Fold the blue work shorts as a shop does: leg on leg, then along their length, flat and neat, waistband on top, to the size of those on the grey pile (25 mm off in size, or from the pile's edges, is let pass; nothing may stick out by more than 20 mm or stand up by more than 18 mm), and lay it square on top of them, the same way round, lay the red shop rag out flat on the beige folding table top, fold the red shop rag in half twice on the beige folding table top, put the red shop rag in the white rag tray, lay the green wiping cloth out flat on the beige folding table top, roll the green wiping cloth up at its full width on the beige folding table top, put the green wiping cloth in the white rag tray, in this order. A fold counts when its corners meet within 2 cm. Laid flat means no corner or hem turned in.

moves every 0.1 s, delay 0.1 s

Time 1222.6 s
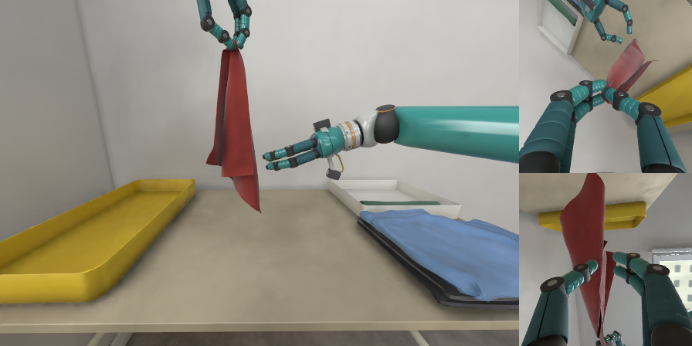C514 R505517350405530507492500400022t500480645i512519647m488519647e592502278 L485459356528590535425543449000t500506643i512493645m488493645e430419273 E500514

hold
R501500500 L500499500
hold
hold
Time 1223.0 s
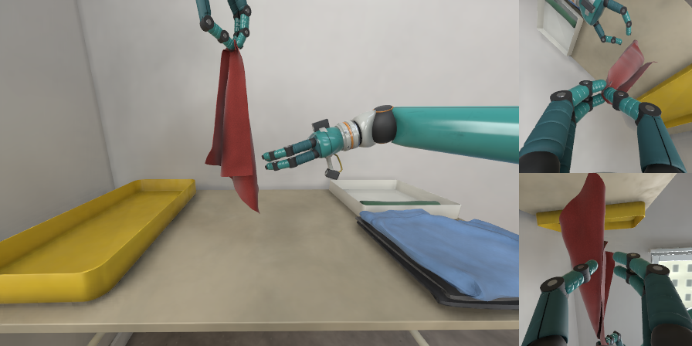C514 R505517351405530507493500400022t500480645i512519647m488519647e592502279 L485459356528590534425543450000t500506643i512493645m488493645e430419273 E500514

hold
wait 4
R498500500
R496500500
R493500500
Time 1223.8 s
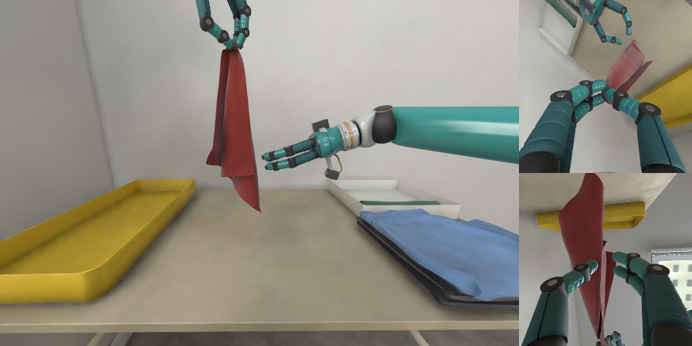C514 R505517351405530507493500400022t500480645i512519647m488519647e592502279 L485459356528590534425543450000t500506643i512493645m488493645e430419273 E500514

R492501500
R492502500
R491502500
R491502500
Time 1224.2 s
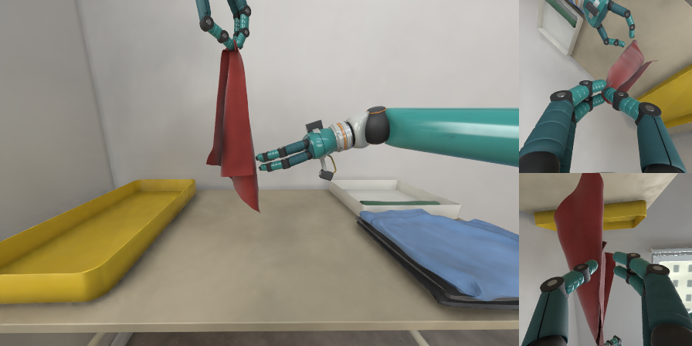C514 R501518351405530507493500400022t500480645i512519647m488519647e590502279 L485459356528590534425543450000t500506643i512493645m488493645e430419273 E500514

R492501500
R492501501
R492501501
R492502500
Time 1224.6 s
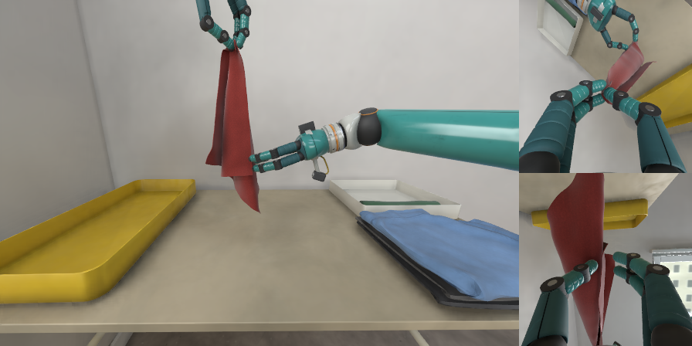C514 R498518351405530507493500400022t500480645i512519647m488519647e588503280 L485459356528590534425543450000t500506643i512493645m488493645e430419273 E500514

R492503500
R492503501
R492502501
R493502500
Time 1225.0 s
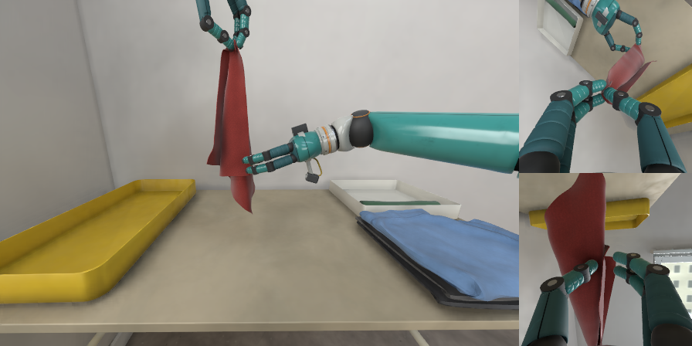C514 R494520351405530507493500400022t500480645i512519647m488519647e585503281 L485459356528590534425543450000t500506643i512493645m488493645e430419273 E500514

R495501500
hold
hold
hold
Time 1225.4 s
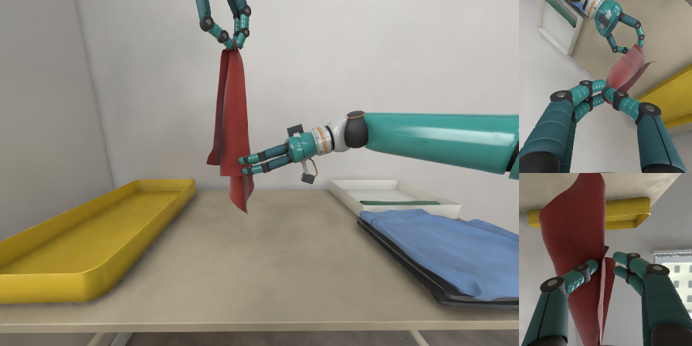C514 R492520351405530507493500400022t500480645i512519647m488519647e583504281 L485459356528590534425543450000t500506643i512493645m488493645e430419273 E500514

hold
hold
hold
hold
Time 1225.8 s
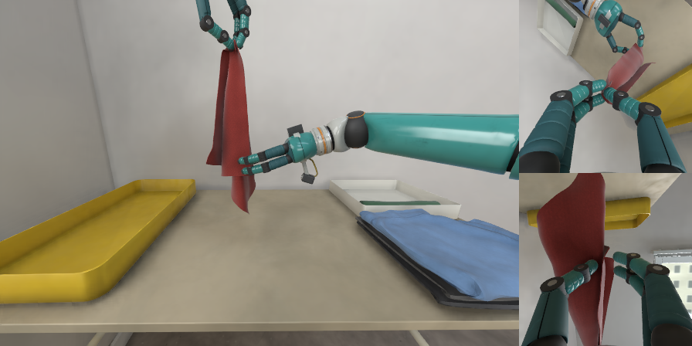C514 R492520351405530507493500400022t500480645i512519647m488519647e584504281 L485459356528590534425543450000t500506643i512493645m488493645e430419273 E500514

hold
hold
hold
hold
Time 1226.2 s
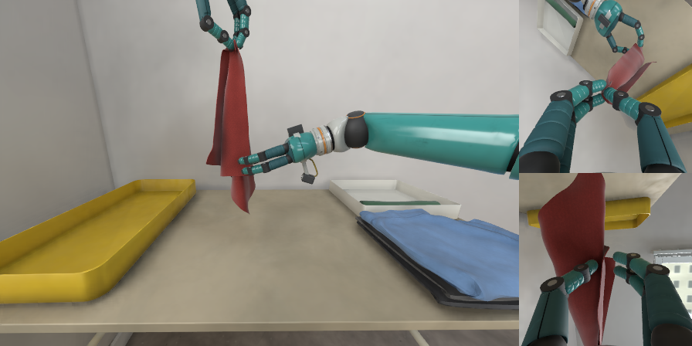C514 R492520351405530507493500400022t500480645i512519647m488519647e584504281 L485459356528590534425543450000t500506643i512493645m488493645e430419273 E500514

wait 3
Rt500505500i500494500m500494500
hold
R500501500t500505500i500494500m500494500
Rt500505500i500494500m500494500
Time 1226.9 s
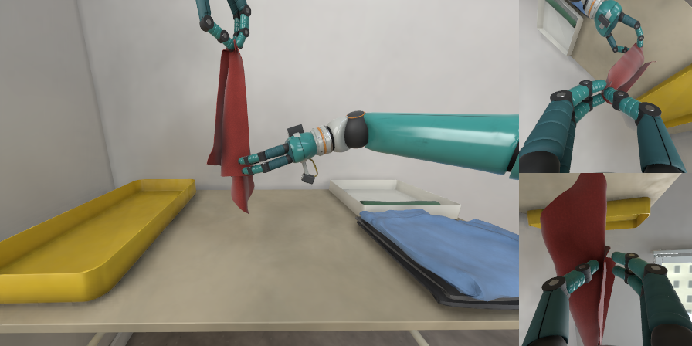C514 R492520351405530507493500400015t500483646i512515647m488516647e584504281 L485459356528590534425543450000t500506643i512493645m488493645e430419273 E500514

Rt500505500i500494500m500494500
Rt500505500i500494500m500494500
R500500499t500505500i500494499m500494499
Rt500505500i500494499m500494499
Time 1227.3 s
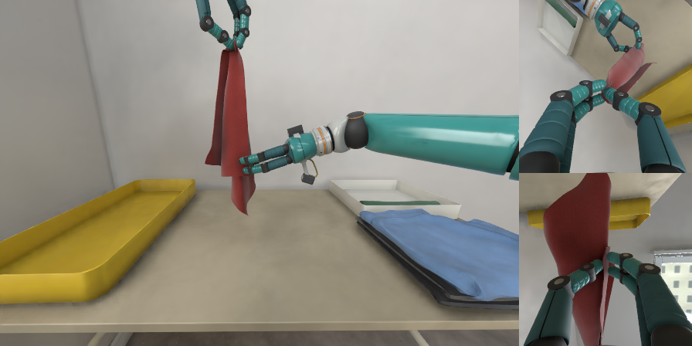C514 R492520351405530507493500400003t500489646i512509647m488509647e584504281 L485459356528590534425543450000t500506643i512493645m488493645e430419273 E500514

R501500499t500505500i500494500m500494500
Rt500505500i500495500m500495500
R500500498t500506499i500494499m500494499
Rt500506498i500495498m500495498
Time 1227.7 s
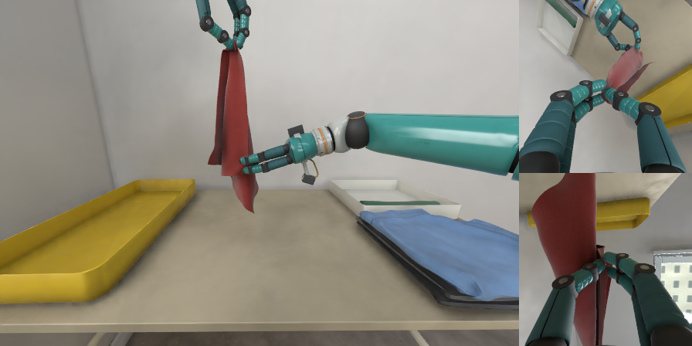C514 R492520351405530507493500400000t500492647i512505648m488505648e584504281 L485459356528590534425543450000t500506643i512493645m488493645e430419273 E500514

R500500499t500512495i500490496m500491496
Rt500516492i500486494m500487494
Rt500517492i500486493
Rt500516492
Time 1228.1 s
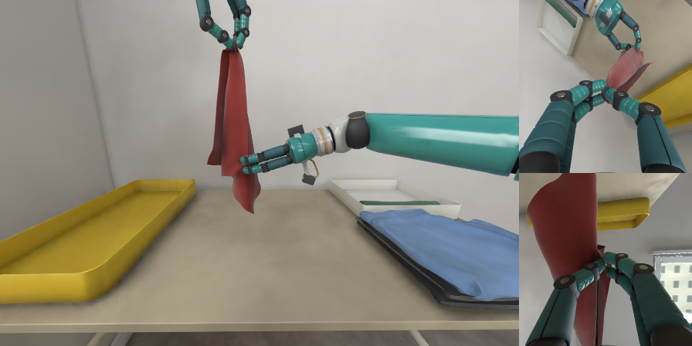C514 R492520350405530507493500400000t500493647i512504648m488504647e584504281 L485459356528590534425543450000t500506643i512493645m488493645e430419273 E500514

hold
hold
hold
hold
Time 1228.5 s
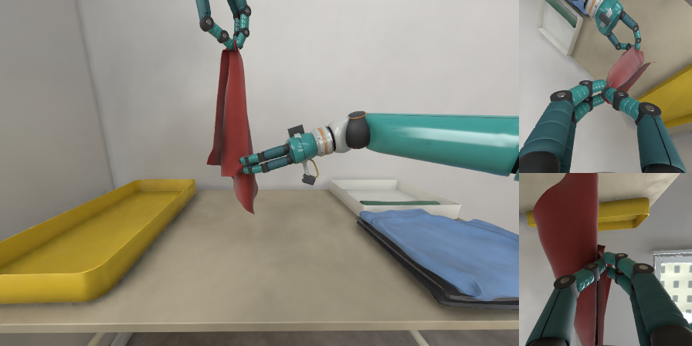C514 R492520350405530507493500400000t500493646i512504648m488503647e584504281 L485459356528590534425543450000t500506643i512493645m488493645e430419273 E500514

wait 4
R503497501500500497500 L499501501500501501500
R507494502501500495500e508486503 L497501501500502502500
R510492503502501493500 L495502502500504502500
R512491503501501490500 L495503502500505503500
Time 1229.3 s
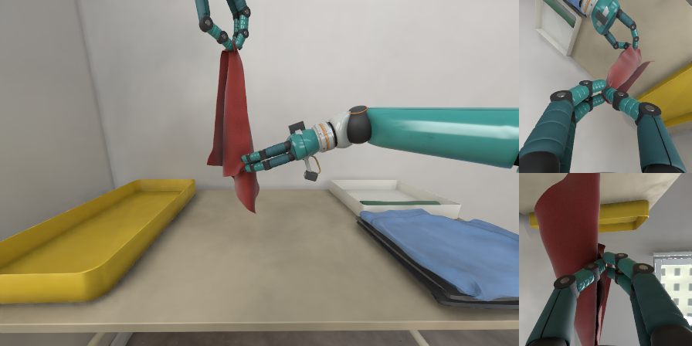C514 R494519351406534507493501400000t500493646i512504648m488503647e586501281 L484459356527590534424542451000t500506643i512493645m488493645e430419273 E500514

R514490504501501489500 L494503502500505504500
R514490504502500490500 L495503502500505503500
R515492504502500490500 L495505503500505503500
R515492504501501490500 L495506503500505504500
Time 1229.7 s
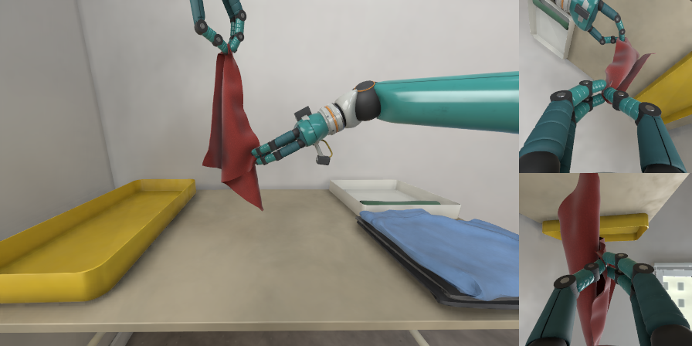C514 R500515352412547509492505400000t500493646i512504648m488503647e590492283 L482460357526591532418538457000t500506643i512493645m488493645e431421274 E500514

R516493504501501490500 L495506503500505504500
R516493504501500490500 L496506503500505503500
R514495504501501492500 L496505502500504502500
R510497503501501494500 L496504502500502502500
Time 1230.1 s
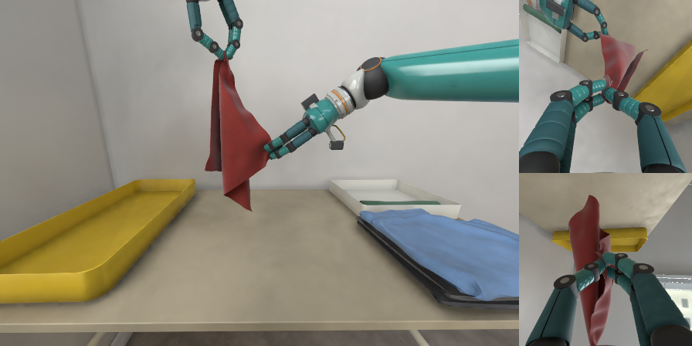C514 R507512354421560511492508401000t500493646i512504648m488503647e592485284 L479463358523593530413534463000t500506643i512493645m488493645e431423276 E500514

R506499502501500496500 L497503501
hold
L500500500500500500500
hold
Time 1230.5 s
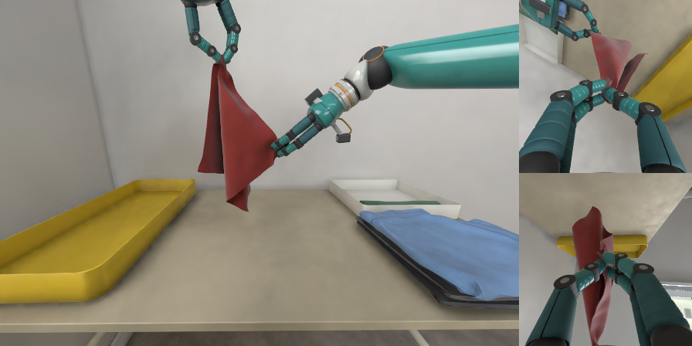C514 R510511355425565512492510401000t500493646i512504647m488503647e592482284 L478464359522593529412532465000t500506643i512493645m488493645e431424276 E500514

hold
hold
hold
hold
